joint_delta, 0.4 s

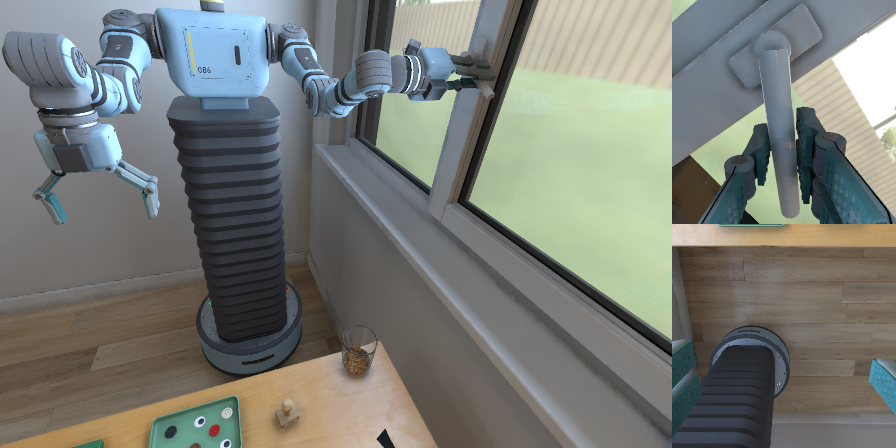R joints 68 0 46 0 -114 0, 553 -218 1125, 0 1 -100, 0 -100 -1, 120. L joints 65 5 51 -86 -86 -61, 548 474 1358, 2 100 1, 57 -2 82, 18. Torso joints 502. Camera 1079 -20 1411, -78 32 -54, 33 94 7

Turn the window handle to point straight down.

R500500500500500500501 L447515566519489307491
